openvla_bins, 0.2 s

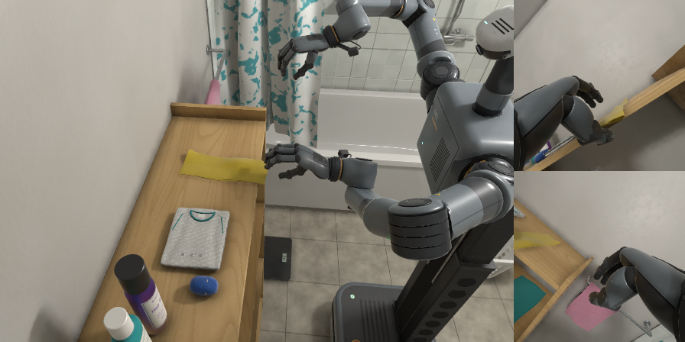R 101 -293 1115, -41 67 62, -91 -24 -35, 25, tips 17 26 124, 25 67 124, 6 68 124, -14 68 121. L 53 -12 1001, -84 31 44, 53 62 57, 56, tips 17 -11 124, 27 -83 125, 6 -84 124, -16 -84 121. Camera 724, 0 -70 -71

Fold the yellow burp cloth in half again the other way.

128 128 128 128 128 128 66 128 128 128 128 128 128 128 128 128 128 128 128 129 132 132 128 125 134 150 128 128 128 128 128 128 128 128 128 128 128 128
